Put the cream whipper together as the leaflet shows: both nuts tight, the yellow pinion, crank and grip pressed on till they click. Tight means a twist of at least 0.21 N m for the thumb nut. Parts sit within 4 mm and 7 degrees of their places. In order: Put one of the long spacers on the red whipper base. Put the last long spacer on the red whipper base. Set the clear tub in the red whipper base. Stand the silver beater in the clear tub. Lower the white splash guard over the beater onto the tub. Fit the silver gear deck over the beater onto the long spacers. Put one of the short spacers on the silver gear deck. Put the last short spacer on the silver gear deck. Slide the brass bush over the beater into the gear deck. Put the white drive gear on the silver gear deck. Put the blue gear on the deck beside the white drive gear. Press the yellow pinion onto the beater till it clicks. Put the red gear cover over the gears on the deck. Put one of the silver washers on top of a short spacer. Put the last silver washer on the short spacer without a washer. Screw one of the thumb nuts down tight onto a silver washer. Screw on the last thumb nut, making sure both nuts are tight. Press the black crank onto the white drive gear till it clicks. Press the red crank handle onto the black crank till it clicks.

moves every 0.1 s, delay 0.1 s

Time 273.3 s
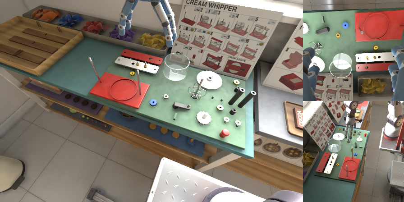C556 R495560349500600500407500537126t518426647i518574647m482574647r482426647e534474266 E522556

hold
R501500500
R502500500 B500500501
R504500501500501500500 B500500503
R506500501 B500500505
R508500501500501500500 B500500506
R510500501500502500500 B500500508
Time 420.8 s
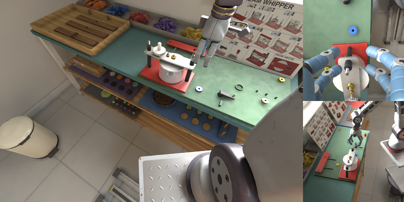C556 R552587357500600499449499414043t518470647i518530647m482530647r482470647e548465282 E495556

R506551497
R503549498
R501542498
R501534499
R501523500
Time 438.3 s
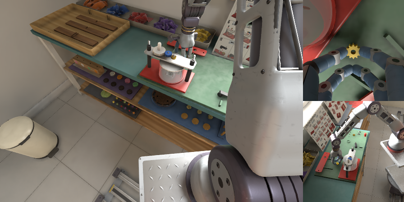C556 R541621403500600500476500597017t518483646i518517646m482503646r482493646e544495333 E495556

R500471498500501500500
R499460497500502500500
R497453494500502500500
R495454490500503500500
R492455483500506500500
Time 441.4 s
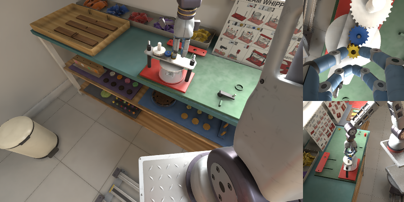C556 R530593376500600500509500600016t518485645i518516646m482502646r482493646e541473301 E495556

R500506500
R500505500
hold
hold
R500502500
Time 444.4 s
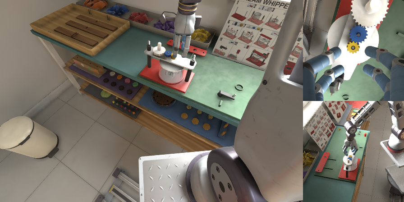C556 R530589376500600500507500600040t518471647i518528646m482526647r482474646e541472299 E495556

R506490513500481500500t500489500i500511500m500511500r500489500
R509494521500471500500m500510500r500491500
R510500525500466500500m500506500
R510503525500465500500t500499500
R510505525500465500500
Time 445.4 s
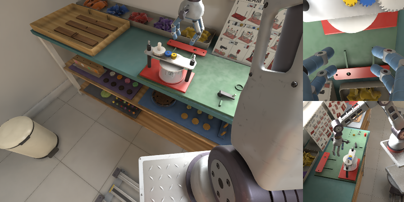C556 R539589399500600499413500549064t518460647i518539646m482539647r482461646e544480315 E495556

R510506524501465500500
R510506525500465500500
R510507525500465500500
R510508525501465500500
R510509525501465500500
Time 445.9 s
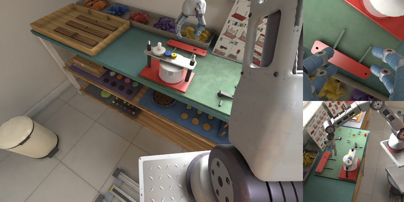C556 R545592412500600500401499485064t518460647i518539646m482539647r482461646e546489326 E495556

R510511525500465499500
R511515525500465499500
R510519525501465500500
R509526523501467500500
R508532521500471500500
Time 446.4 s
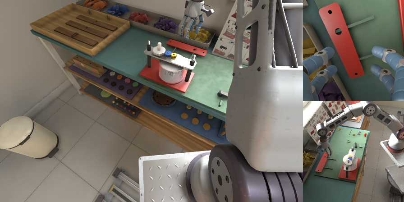C556 R550600426500600500431500428064t518460647i518539646m482539647r482461646e549500338 E495556

R506534514500481500500
R503531507501490500500
R500522502
R500515500
hold
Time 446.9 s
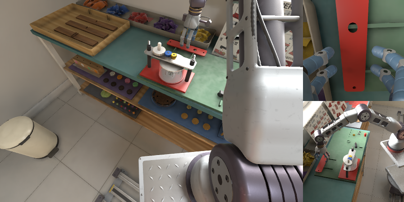C556 R552615431500600500452500413064t518460647i518539646m482539647r482461646e550512346 E495556

R500502500
hold
hold
R500505500
R501509500
R501513500
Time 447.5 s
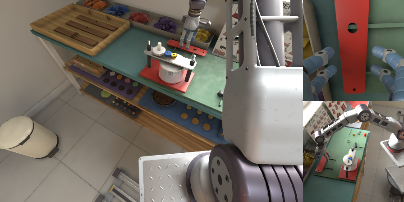C556 R552617431500600500451500413064t518460647i518539646m482539647r482461646e550513347 E495556

R500514500
R500512500
R500507500
hold
R500501500
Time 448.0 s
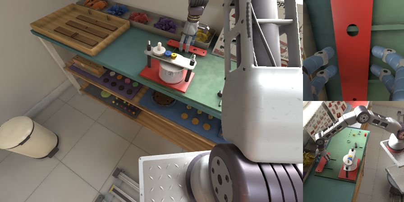C556 R553623431500600500451500413064t518460647i518539646m482539647r482461646e550516348 E495556

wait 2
Rt500504500i500497500m500496500r500503500
Rt500507500i500493500m500493500r500507500
Rt500510500i500490500m500490500r500510500
Rt500511500i500489500m500489500r500512500
Rt500502500i500497500m500496500r500504500
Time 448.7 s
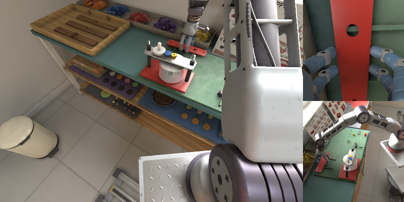C556 R553624431500600500451500413053t518465647i518535646m482535647r482465647e550516348 E495556

Rt500509497i500486497m500486496r500513497
Rt500515496i500476494m500476493r500522494
Rt500518495i500473492m500473492r500526492
Ri500474493
Ri500475493
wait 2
R500494500
R500488500
R500487500
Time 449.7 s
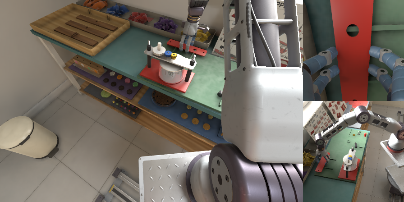C556 R553623431500600500451500413050t518467646i518533646m482533647r482467646e550515348 E495556

R500490500
R500494500
hold
hold
R500492499500501500500
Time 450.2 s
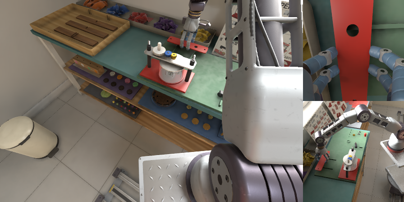C556 R553618431500600500451500413050t518467646i518533646m482533647r482467646e550513347 E495556

R499483498500503500500
R496470493500512500500
R492462488500521500500
R490461483500528500500
R489468481499532500500
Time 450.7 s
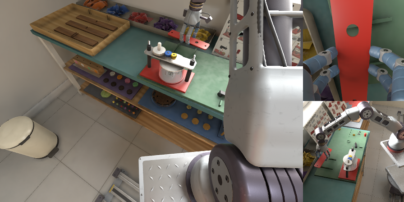C556 R551607428500600501437501422050t518467646i518533646m482533647r482467646e549506342 E495556

R488473480499534500500
R488477480500535500500
R488479480500535500500
R488481479500534501500
R487483479499534501500
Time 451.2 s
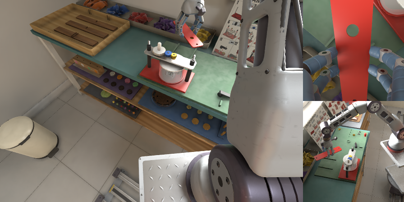C556 R545592418501600500403501476050t518467646i518533646m482533647r482467646e546492330 E495556

R487483479499535500500
R488484480499535500500
R488484480500535500500
R487485480500534500500
R487484480500534500500
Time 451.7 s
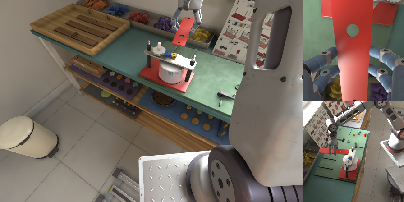C556 R538583406500600500408500540050t518467646i518533646m482533647r482467646e543483319 E495556

R488484480500535500500
R488484479499535500500
R488485479499535501500
R488486480500535501500
R487487480500534500500
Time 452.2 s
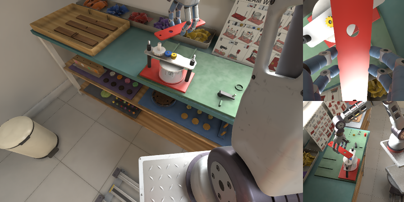C556 R531575395500600500452500588050t518467646i518533646m482533647r482467646e541476308 E495556

R487490480500534500500
R488493480500535500500
R488496479499534500500
R489504480499533500500
R489513482500531500500
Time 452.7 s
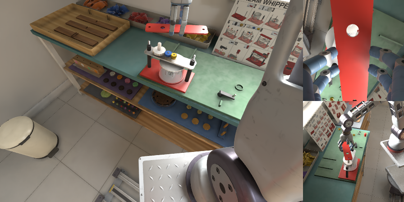C556 R524570384500600500515500599050t518467646i518533646m482533647r482467646e540471298 E495556

R493521488500521500500
R497525495500511501500
R499522499
R500514499500501500500
R500506500
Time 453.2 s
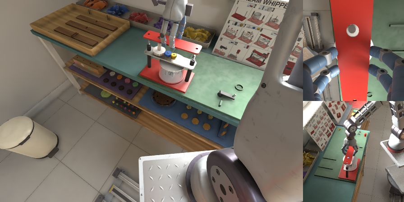C556 R521581379500600500547500588050t518467646i518533646m482533647r482467646e538471298 E495556

hold
hold
R500500500
R500501500
R500505500
R500508500
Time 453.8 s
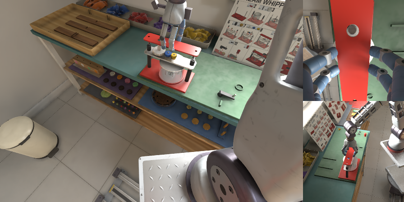C556 R521583379500600500547500588050t518467646i518533646m482533647r482467646e538472299 E495556

R500509500
R500508499
R500506499
R500504500
hold
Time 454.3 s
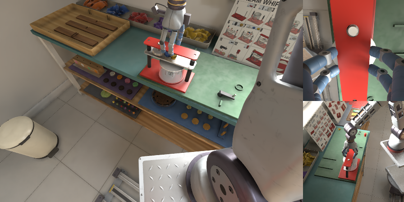C556 R521587378500600500547500588050t518467646i518533646m482533647r482467646e538472301 E495556

hold
hold
R500505500
R500511500500501500500
R500511500
R500508499
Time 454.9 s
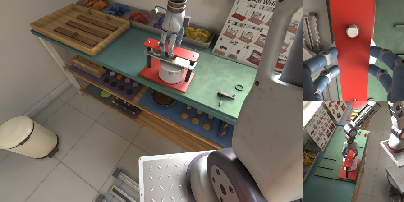C556 R521590379500600500547500588050t518467646i518533646m482533647r482467646e537473302 E495556

hold
R500501500
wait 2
Rt500513497i500480495m500480495r500519495
R500501500t500504499i500493499m500493499r500507499
Rt500499500i500501500m500501500r500499500
hold
Ri500501500m500501500
R500500500t500499500r500499500
